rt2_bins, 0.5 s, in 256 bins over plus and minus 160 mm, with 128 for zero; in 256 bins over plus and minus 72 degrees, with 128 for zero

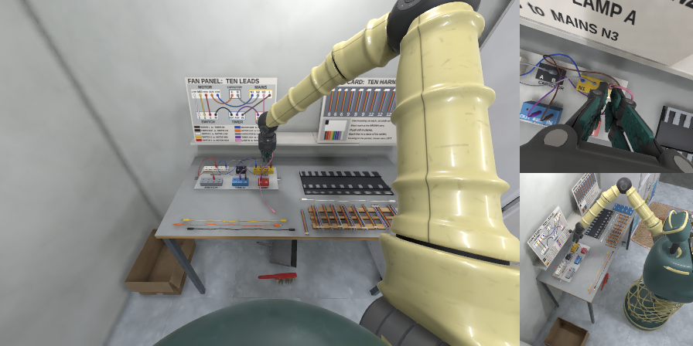R 826 -289 126, 31 -10 -95, -31 -95 0, 8. Base. Head -18 40. Camera 132 -27 638, 73 -24 -64, -31 -95 0

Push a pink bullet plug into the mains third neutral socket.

0 128 128 127 128 128 128 255 128 128 128 128 128
